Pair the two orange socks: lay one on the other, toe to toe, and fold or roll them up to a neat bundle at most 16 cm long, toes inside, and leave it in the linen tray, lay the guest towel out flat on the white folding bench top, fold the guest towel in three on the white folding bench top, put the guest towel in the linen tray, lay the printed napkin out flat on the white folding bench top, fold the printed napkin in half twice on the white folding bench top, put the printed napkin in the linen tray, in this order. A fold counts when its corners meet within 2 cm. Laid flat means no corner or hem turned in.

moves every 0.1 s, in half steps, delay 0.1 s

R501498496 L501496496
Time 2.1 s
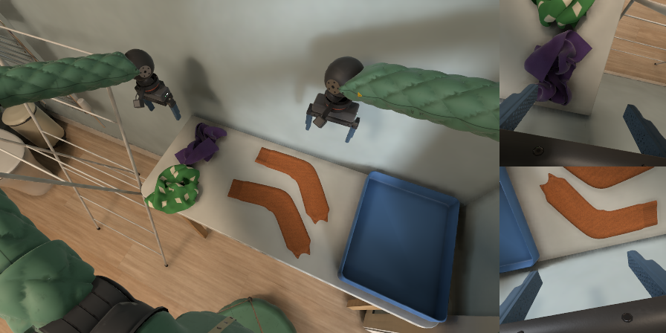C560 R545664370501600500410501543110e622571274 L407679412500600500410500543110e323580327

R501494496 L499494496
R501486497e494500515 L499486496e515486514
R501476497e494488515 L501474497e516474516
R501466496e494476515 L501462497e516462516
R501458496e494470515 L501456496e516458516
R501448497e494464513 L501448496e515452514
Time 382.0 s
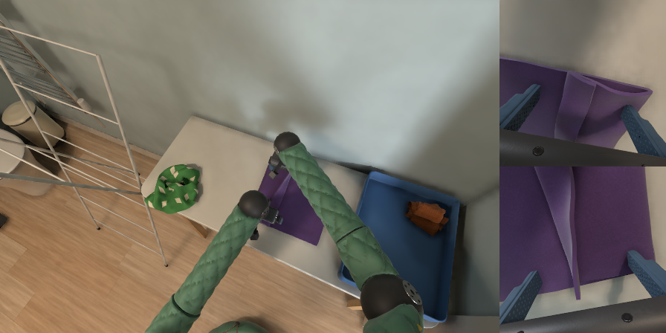C560 R517733370503600499410503543107e562660253 L496733330515597517411506544104e412706223

R506492481503500503500
R511496475501500502491
R516498472
R519498468500500500492
R521502468
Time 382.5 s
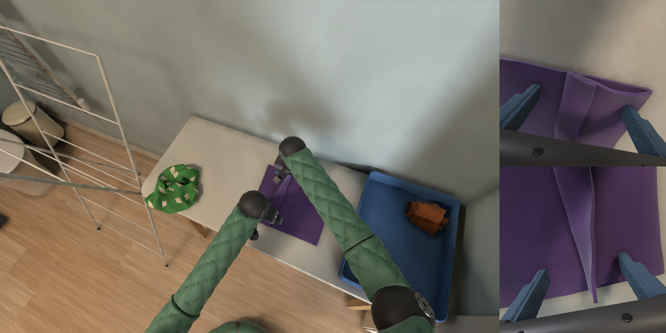C560 R521732364501600500410501543080e568663247 L496733330515597517411506545104e412706223

R518502473500500500495
R518500477
R517498480500500500495
R517496480
R516496478500500500495
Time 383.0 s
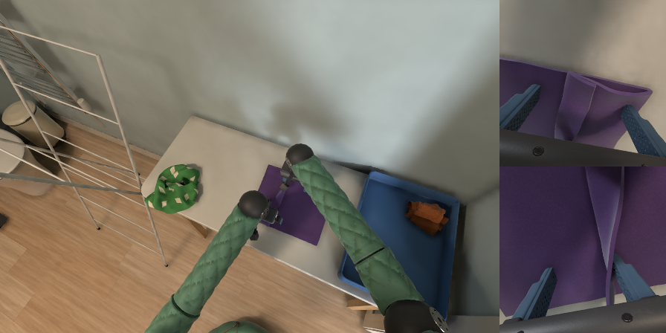C560 R526733358501600500410501543070e573665241 L496733330515597517411506545104e412706223

R515498480
R513500483498500501495
R513502483
R510500486500500500500
R505498490
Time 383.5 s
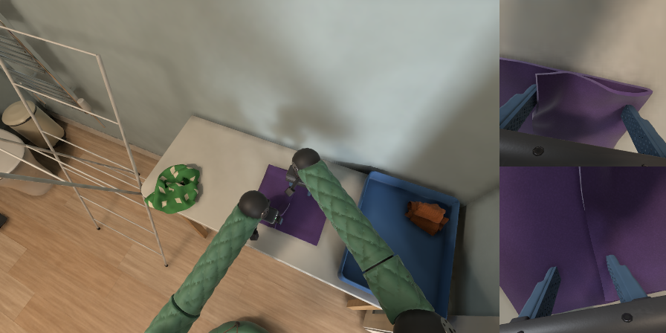C560 R530733354501600500410501543060e577665237 L496733330515597517411506545104e412706223

hold
hold
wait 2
Re475514502
Re460530494
R497498499e460528494
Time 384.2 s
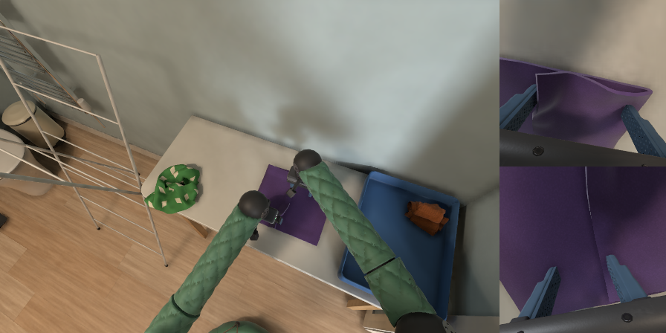C560 R530733353501600500410501543060e574669235 L496733330515597517411506545104e412706223

hold
hold
hold
hold
R499490498 L499492498
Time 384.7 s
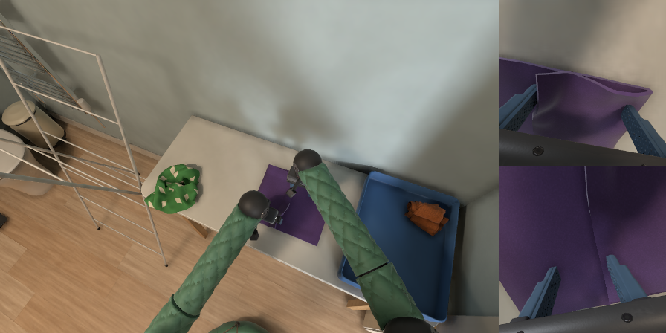C560 R530733354501600500410501543060e572671234 L496733330515597517411506545104e412706223

R503482497 L503484497
R508478498 L511482494
R515480499 L518482490
R523484501 L528482482
R533486504500500500493 L537482477500498500478
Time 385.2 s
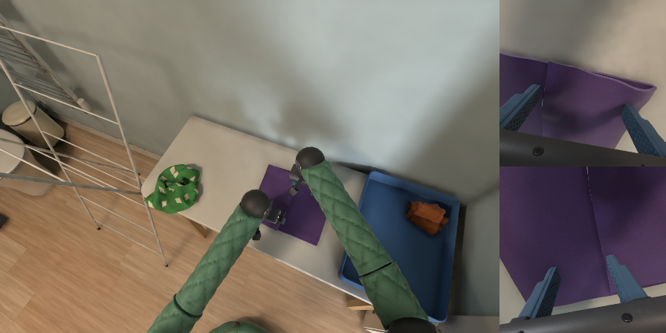C560 R533729354501600500410501543060e574669234 L500730328515597517411506544104e415706223

R544488505 L552480472499498504500
R555490507500500500485 L568478469501498508460
R561492505 L578480468499498511462
R560490503500500500497 L580486468499500511475e556490530
R550494498 L575494467500500506500e536492539
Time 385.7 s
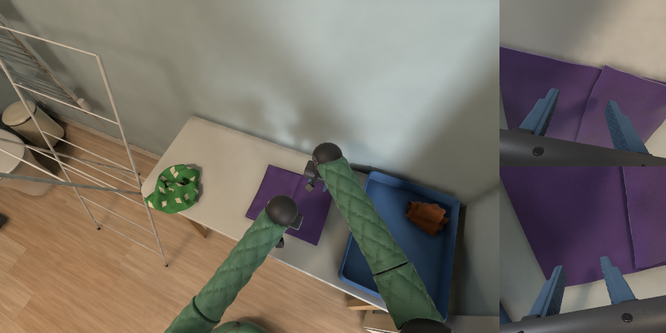C560 R548727356501600500410501543042e580666233 L518725320508598517410500543051e428704225

R534502495500500500497 L564502471501500502492e523494537
R525508494 L556506473e511494545
R522510495499500498497 L553512476499500498492e512492542
R516516497 L546520479
R510518499 L543524477
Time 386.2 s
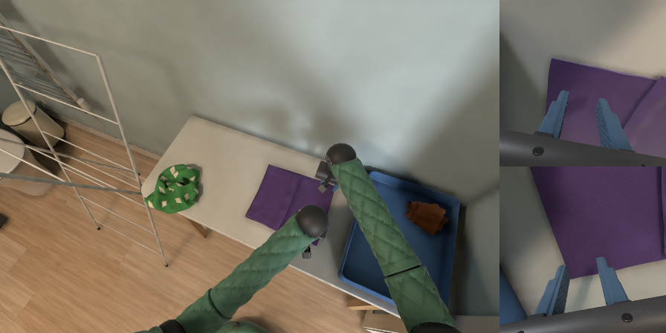C560 R556730355501600499410501543036e582665231 L534729314507598517410499543035e431703232

R504510499 L522516484
R499502498
L497498499
hold
hold
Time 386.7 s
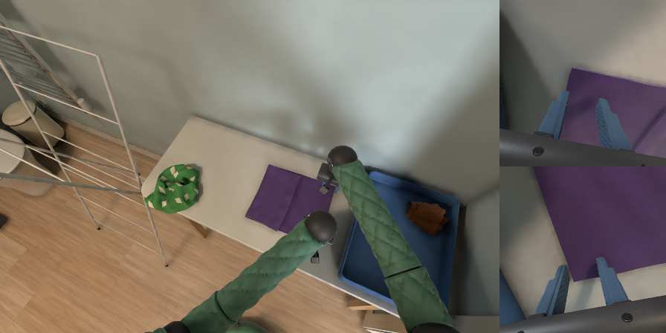C560 R557732355501600499410501543036e582666231 L538731312507598517410499543035e433702231

hold
hold
hold
L496496499
hold
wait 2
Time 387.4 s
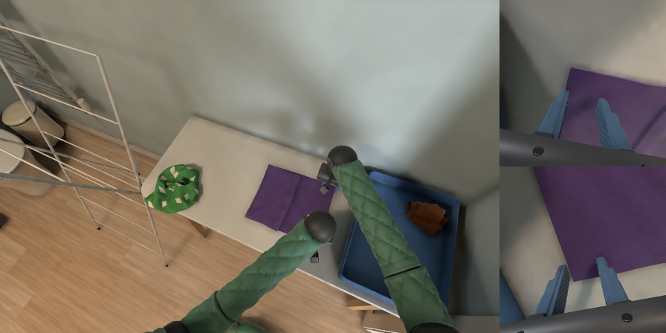C560 R557732355501600499410501543036e582666231 L537731312507598517410499543035e432702230

R497506499 L499508498498500501500
R496514501503500501500 L501516496
R496520501 L501520496498500501500e501498521
R496516501501500502500 L499516496498500501500e495498529
R496508499 L497510499
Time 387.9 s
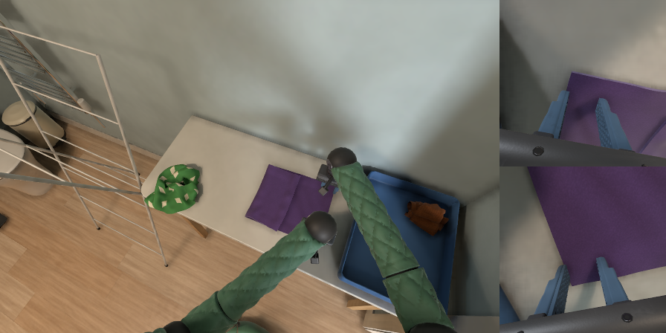C560 R556736355500600500410500543036e581667231 L538735311506599515410499543035e431702233

hold
R497504499
hold
R497504499500500500493 L497504499500500500494
R496504499 L496504499
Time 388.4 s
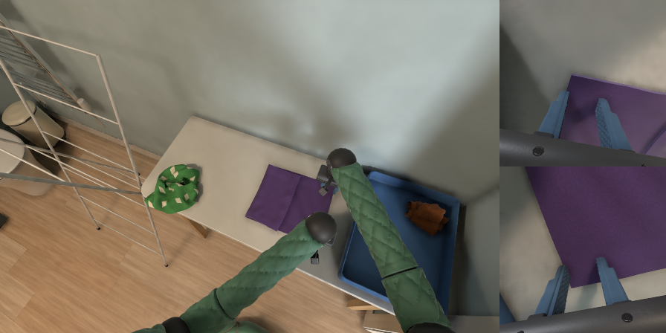C560 R556736355500600500410500543031e581667231 L538735311506599515410499543035e431702233

R494504500500500500493 L494504500498500501490
R492504501 L492504501
R492504501500500500495 L492506501500500500492
R492504501 L490506501
R492502501500500500494 L490506501500500500494
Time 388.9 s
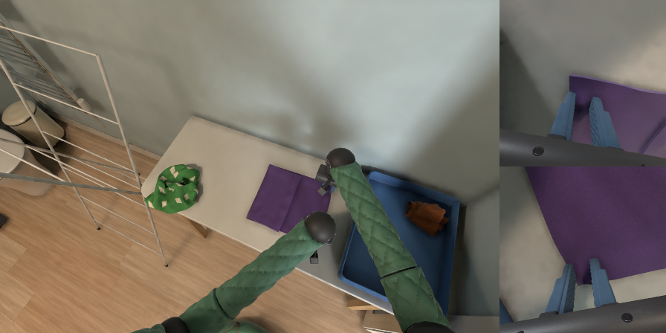C560 R555736356500600500410500543020e580667232 L537735312506599515410499543019e431702233

R492502502 L490506503
R492502502500500500495 L490506503500500500494
R490502501 L489506504
R489502499500500500497 L488508502501500502493
R490502501 L488508502
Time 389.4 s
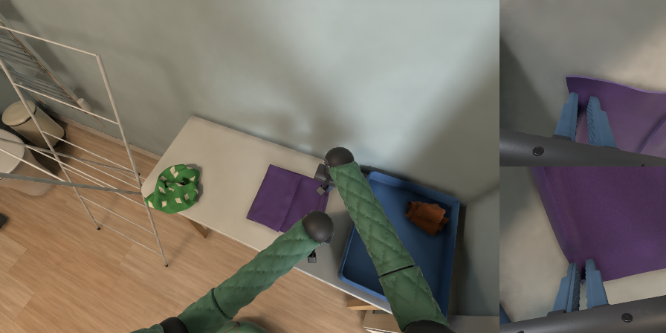C560 R554736356500600500410500543005e579667232 L536735312507599516410499543011e429703233

R492502501 L490508501498500501494
R490502501 L488508502498498501494
R490502501 L488508502499498503495
hold
hold
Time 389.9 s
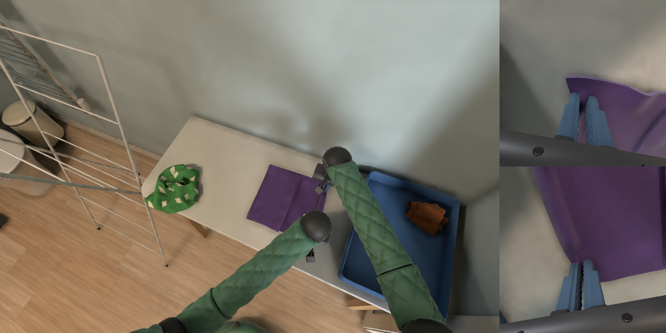C560 R553736357500600500410500543005e578667233 L535735313507599515410499543010e429703233

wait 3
L494508502
L494506502
R496498499 L494502500
R496494499 L494500500
R496492499 L494496502
R494488500 L494492502500500500500
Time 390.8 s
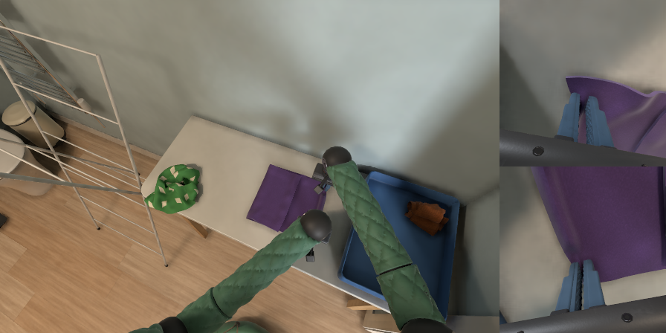C560 R553735357500600500410499543005e579667233 L534735313506599515410499543010e429703234

R492486501 L494488500
R492484501 L492484501
R490480501 L490480503
R489478504 L489480504
L490486503
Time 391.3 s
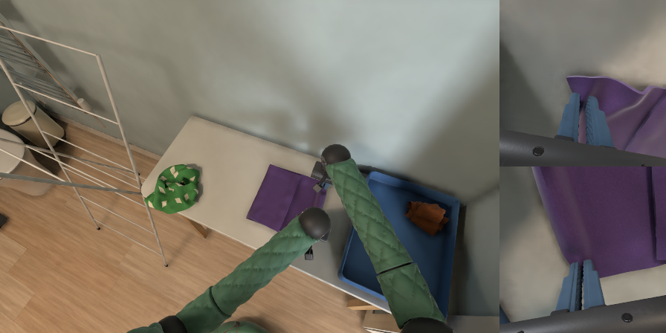C560 R551732357500600500410499543005e579666234 L533731314506599515410499543010e428703234

hold
hold
hold
R496484506501500496500 L492486501499502496500
R490472514499500492500 L482474504497502490500
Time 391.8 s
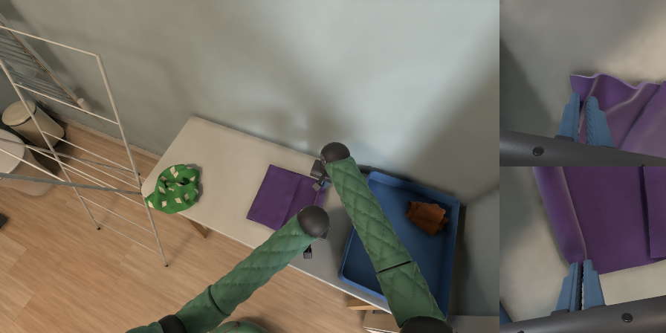C560 R551730358500600500410500543005e578666234 L532730314507599515410500543010e428703234

R485466518499500490500 L477470506496502489500
R482470514498500488500e489478537 L475474506494502489500
R481470513499500490500 L475476508495502491500
R479470513499500490500 L474474511494502489500
R477472514498500488500 L473474509493502485500
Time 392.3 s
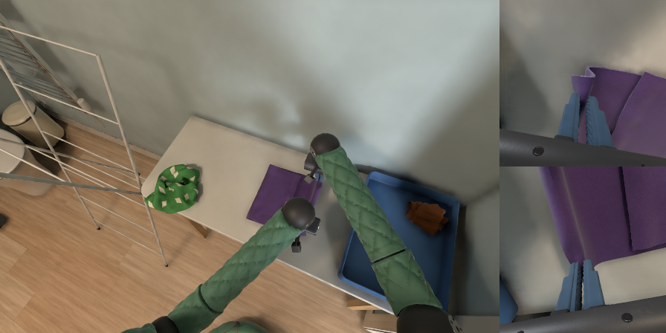C560 R546723362510600499410509543005e577662241 L526723317517598510411511544010e423704233

R473474513499502484500 L471472507492504482500
R469474514499502484500 L466474507492504482500
R465472516499500484500 L463476510491504480500
R465474516498500482500 L464480512491504480500
R463482514498502482500 L464486512491504480500
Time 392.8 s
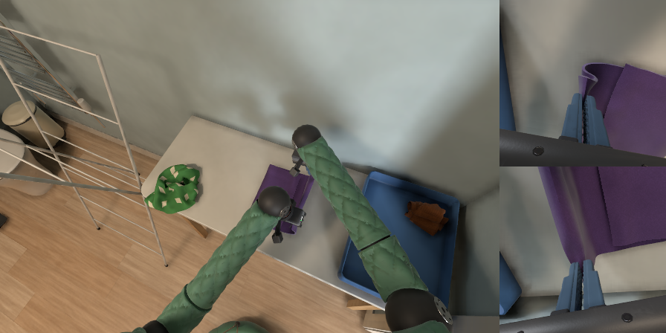C560 R538717366524597496413523543005e571659249 L518717320534594503416529546004e417705231

R465488514498502482500 L466492511491504478500
R470494512500502481500 L466496513491504478490
R470496510500502481500 L466496513491506478500
R468500511498502482500 L468496512491506478500
R468500511498502480500 L468500512490504476500
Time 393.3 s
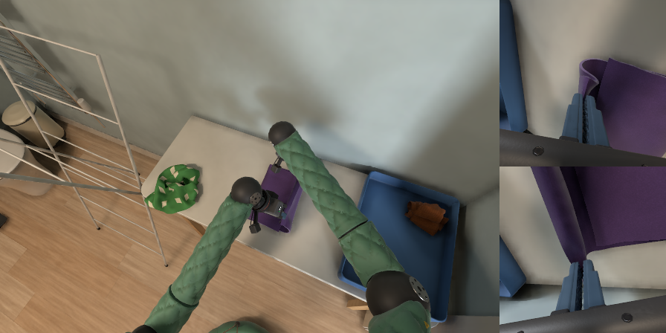C560 R530716369540592494419538544005e561656257 L509716324553585493426549546003e411706228

R468500511498502480500 L470504510490504476500
R471500507498502482500 L471506509491504478500
R473502507499502484500 L476506510491506480500
R477510506499502485500 L478508509492506482500
R476514504499502484500 L479512507491504480500
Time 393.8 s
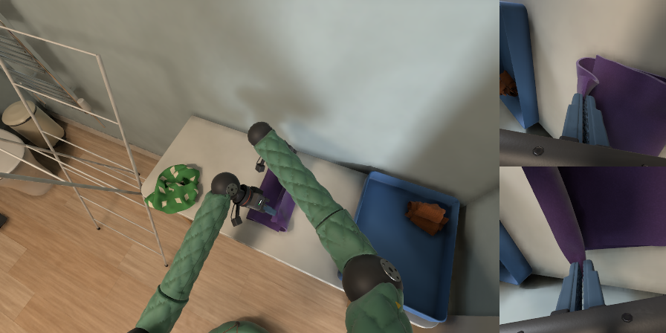C560 R522718372554584491427551545005e549654264 L501718328568572484440567544003e407706227

R476516504499502484500 L479514507493504479500
R475516506499502484500 L479516507493504479500
R479516507499504485500 L478516505492504482500
R480514504499504485500 L480520504492504482500
R483516506499502485500 L480520504492504482500
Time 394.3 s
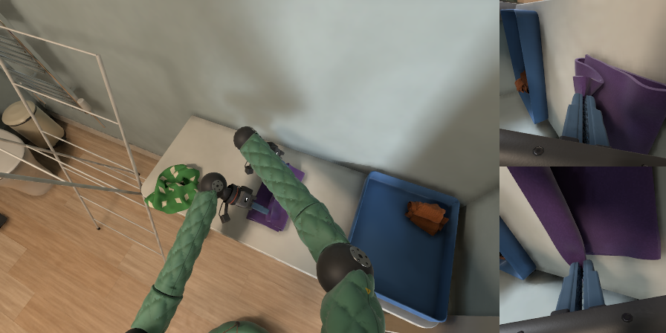C560 R516723374565575488437562546005e535652270 L496723330579557477455579541003e405706226

R485518505499502485500 L482518504492504482500
R490508503499502490500 L490510501496502489500
hold
hold
hold
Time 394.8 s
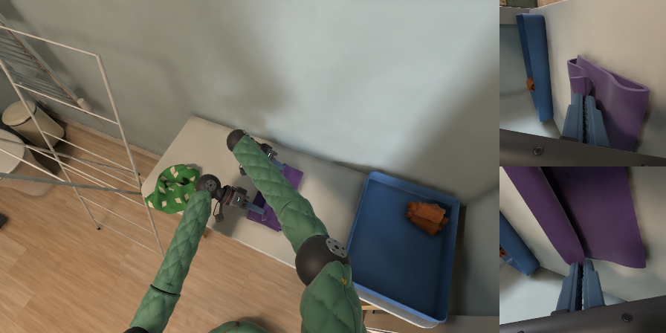C560 R514726376570570486442567546005e527650272 L493726331583549474462584539003e405706227

hold
L499496498499502498500
R501496496
hold
L501498496
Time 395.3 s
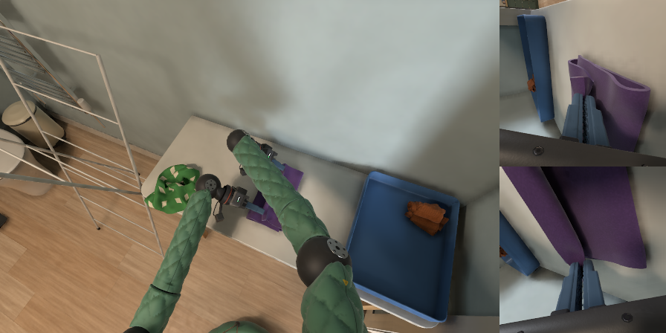C560 R513726375570570487442567546005e528651272 L493726331583549473463584539003e405706227

hold
hold
hold
R496496499 L496496499
R489496499 L490496501
R487496500 L487496500
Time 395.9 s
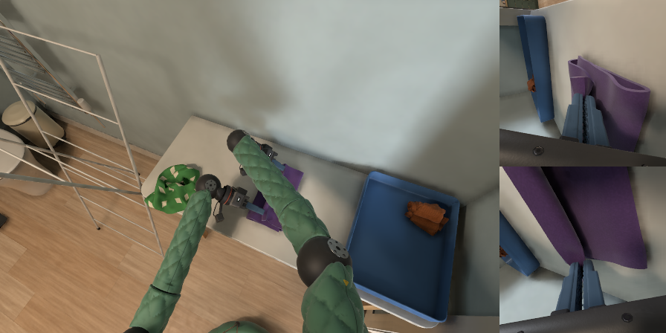C560 R513726376570570486442567546005e526650273 L492726331583549473463584539003e404706227

R487498500 L487498498
R487496500 L487498498
R489496499 L487498498
R489496499 L489498497
R489496499e473484515 L491498499
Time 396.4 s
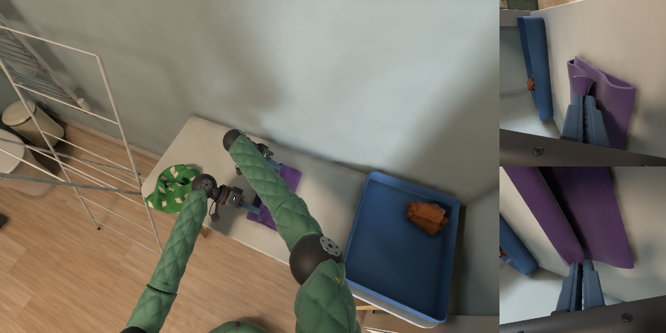C560 R509726376570570486442567546005e523650274 L489726332583549473463584539003e402706227

L495496497
hold
R501496496
hold
L499498498
R497498499 L496498501
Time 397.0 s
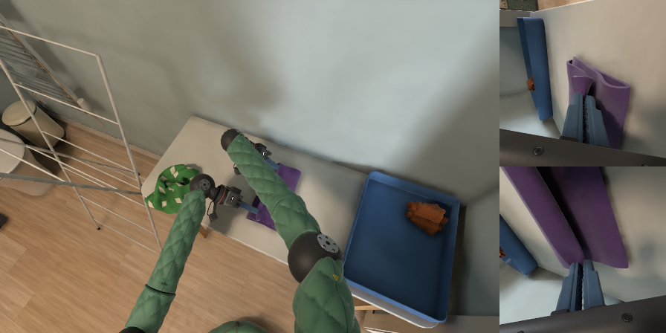C560 R508726377570570486442567546005e523649274 L488726332583549473463584539003e401706227

R492498501500500500507 L492498502500500500514e507496515
R492496501 L494496502500500500508
R497494499502500499518 L497494499500500500519
R499494496 L499494498
R499494496501500502500 L497492499500500500511
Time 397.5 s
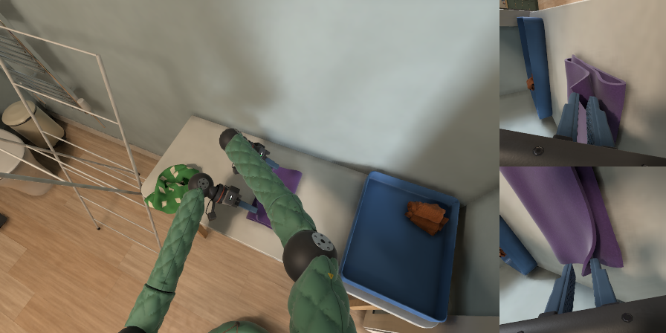C560 R507726377570570487442567547023e520648275 L486726333583549473463584538022e401706227

R490492501502498506500 L492488502
R482490508505496509500 L485486505
R472488511506496513500 L474486511
R470486512506498513510 L465484514501500502509
R469478508507496515500 L463478514506498511500
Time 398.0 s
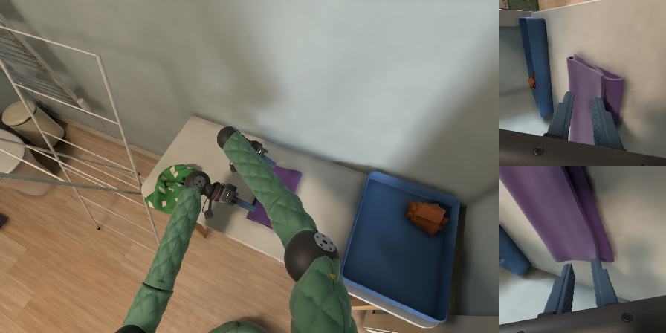C560 R502725380565575490437561547023e521648275 L482724335583549473463584538032e398706229

R470470506508494516518 L462472512511496520507
R473456502510494518500 L461460509512494523500
R473450502509496516500 L463452508509494522500e475496521
R485464499506498511500 L477464506507496515500
hold
